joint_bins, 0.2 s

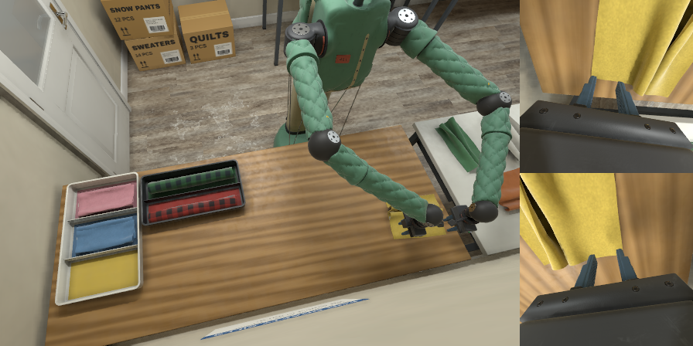R joints 93 11 -114 68 -79 70 -27, 923 56 64, 0 0 -100, 99 -15 0, 36. L joints 79 36 -88 72 82 -83 -62, 956 266 64, 0 0 -100, -99 15 0, 36. Torso joints 686. Base. Camera 1063 -653 1272, -42 10 -90, 23 97 1

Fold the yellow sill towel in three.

124 127 127 124 127 126 128 83 124 125 128 123 126 131 125 84 128 128 128 128
